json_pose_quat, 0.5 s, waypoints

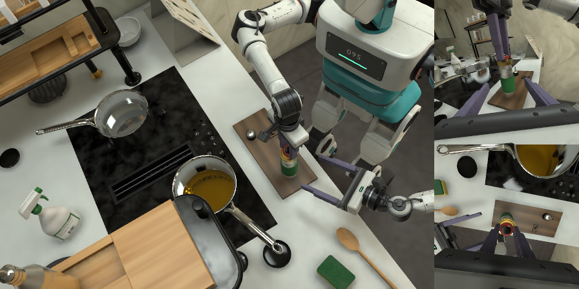R 474 16 182, 0 0 -100, -26 -96 0, 38. L 460 104 113, 16 -97 -17, -99 -17 0, 100. Base. Camera 885 374 1281, -23 -43 -87, -68 71 -17
{"right": {"position": [0.474, 0.016, 0.182], "rotation": [0.000, 0.991, -0.133, -0.001], "gripper": 0.038}, "left": {"position": [0.460, 0.104, 0.113], "rotation": [0.415, 0.584, -0.495, 0.491], "gripper": 0.100}, "base": [0.000, 0.000, 0.000]}

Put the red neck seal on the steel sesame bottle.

{"right": {"position": [0.474, 0.016, 0.172], "gripper": 0.062}, "left": {"rotation": [0.416, 0.584, -0.496, 0.490]}}
